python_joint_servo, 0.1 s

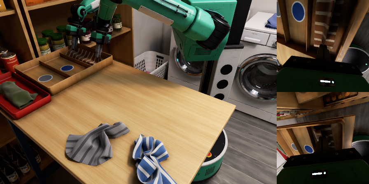R joints 103 32 -112 81 -77 55 -93, 739 -150 57, 26 25 -93, -61 -70 -36, 3. L joints 117 -1 -124 93 101 -71 43, 583 -25 55, 26 26 -93, -61 -70 -36, 2. Torso joints 554. Base. Camera 420 1042 551, -5 -81 -58, -100 6 -1
right.servo_j([1.797, 0.555, -1.961, 1.414, -1.345, 0.967, -1.619])
right.gripper.move(0.003)
left.servo_j([2.049, -0.011, -2.169, 1.620, 1.767, -1.233, 0.751])
left.gripper.move(0.002)
torso.move(0.554)
base.move(0.000, 0.000, 0.000)

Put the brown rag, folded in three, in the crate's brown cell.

right.servo_j([1.778, 0.603, -1.962, 1.464, -1.387, 0.888, -1.607])
right.gripper.move(0.006)
left.servo_j([2.050, -0.059, -2.189, 1.627, 1.730, -1.235, 0.814])
left.gripper.move(0.000)
base.move(0.000, 0.000, -0.001)
